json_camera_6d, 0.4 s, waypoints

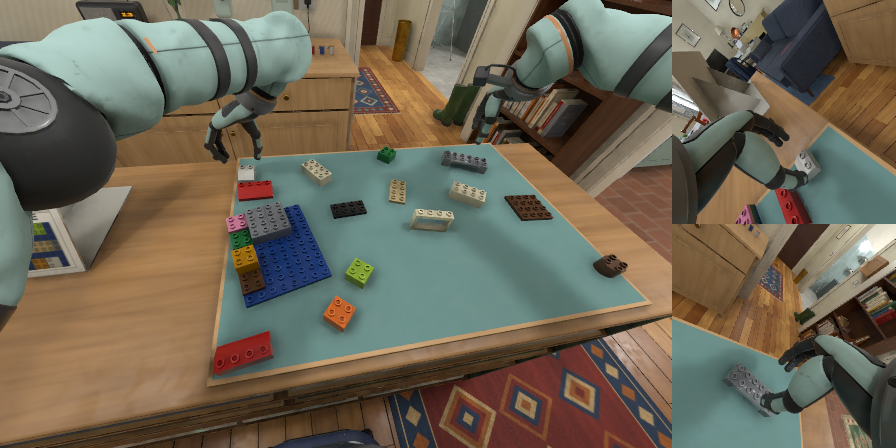R 296 -191 504, -5 64 77, 30 -72 62, 44, tips 13 11 104, 18 68 105, 4 67 105. L -185 -134 471, -5 64 77, 99 -4 9, 47, tips 13 -9 104, 18 -69 106, 4 -70 105. Base. Head -9 32. Camera 347, 5 -64 -77
{"right": {"position": [0.296, -0.191, 0.504], "rotation": [-0.952, -0.263, 0.155, 0.301, -0.724, 0.621], "gripper": 0.044, "thumb": [0.013, 0.011, 0.104], "index": [0.018, 0.068, 0.105], "middle": [0.004, 0.067, 0.105]}, "left": {"position": [-0.185, -0.134, 0.471], "rotation": [-0.091, -0.770, 0.631, 0.995, -0.040, 0.094], "gripper": 0.047, "thumb": [0.013, -0.009, 0.104], "index": [0.018, -0.069, 0.106], "middle": [0.004, -0.070, 0.105]}, "base": [0.000, 0.000, 0.000], "head": [-0.149, 0.551]}

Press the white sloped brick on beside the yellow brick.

{"right": {"position": [0.296, -0.191, 0.503], "rotation": [-0.948, -0.274, 0.164, 0.315, -0.722, 0.616], "gripper": 0.045, "thumb": [0.013, 0.011, 0.104], "index": [0.018, 0.068, 0.106], "middle": [0.004, 0.067, 0.105]}, "left": {"position": [-0.185, -0.130, 0.477], "rotation": [-0.087, -0.773, 0.629, 0.995, -0.037, 0.092], "gripper": 0.047, "thumb": [0.012, -0.009, 0.104], "index": [0.018, -0.069, 0.106], "middle": [0.004, -0.070, 0.105]}, "base": [0.000, 0.000, 0.000], "head": [-0.149, 0.551]}
